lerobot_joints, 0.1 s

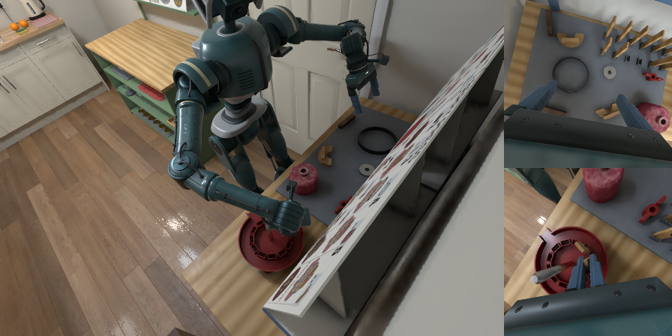R joints 77 48 -79 65 104 -99 -117, 498 -322 978, -30 30 -91, 71 70 0, 9. L joints 65 50 -57 123 61 -98 60, 462 200 1064, 42 -1 -91, -3 -100 0, 110. Torso joints 459. Base. Camera 758 -596 1701, -52 38 -76, 73 67 -16
{"right_j1.pos": 76.5, "right_j2.pos": 48.2, "right_j3.pos": -79.2, "right_j4.pos": 64.8, "right_j5.pos": 103.5, "right_j6.pos": -98.7, "right_j7.pos": -117.3, "right_grip.pos": 8, "left_j1.pos": 64.8, "left_j2.pos": 50.1, "left_j3.pos": -56.8, "left_j4.pos": 123.1, "left_j5.pos": 60.7, "left_j6.pos": -97.9, "left_j7.pos": 59.8, "left_grip.pos": 100, "t1.pos": 458.6, "forward.pos": 0.0, "left.pos": 0.0, "turn_left.pos": 0.0}

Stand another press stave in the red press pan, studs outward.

{"right_j1.pos": 76.0, "right_j2.pos": 48.1, "right_j3.pos": -79.2, "right_j4.pos": 64.6, "right_j5.pos": 103.3, "right_j6.pos": -98.3, "right_j7.pos": -117.5, "right_grip.pos": 0, "left_j1.pos": 64.8, "left_j2.pos": 50.1, "left_j3.pos": -56.8, "left_j4.pos": 123.1, "left_j5.pos": 60.7, "left_j6.pos": -97.9, "left_j7.pos": 59.8, "left_grip.pos": 100, "t1.pos": 458.6, "forward.pos": 0.0, "left.pos": 0.1, "turn_left.pos": 0.0}
